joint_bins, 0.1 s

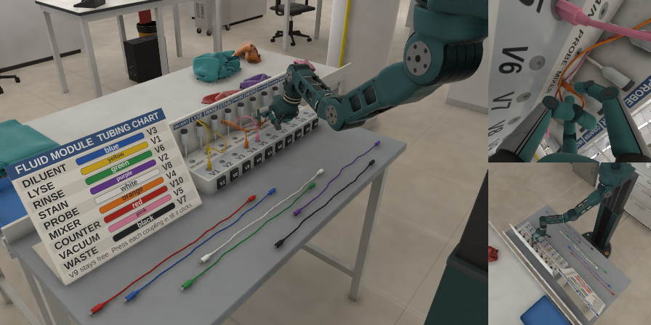R joints 24 42 58 5 -90 -26, 691 -207 976, 78 3 -62, 62 3 79, 26, tips 0 30 106, 15 9 152, -15 9 152. Torso joints 755. Base. Camera -168 782 1625, 59 -60 -54, -72 -69 0

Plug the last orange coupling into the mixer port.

129 132 116 129 137 127 46 128 128 128 128 128 128 128 128 128 128 128 128 128
